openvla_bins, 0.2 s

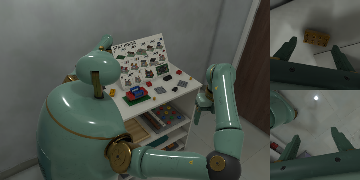R 275 118 851, -2 79 61, 100 -4 9, 73. L -192 -172 1645, -2 80 60, 100 0 3, 82. Base. Camera 926, 2 -79 -61

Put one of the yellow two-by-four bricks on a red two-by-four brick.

128 128 128 128 128 128 169 130 129 130 128 128 128 189 128 128 128
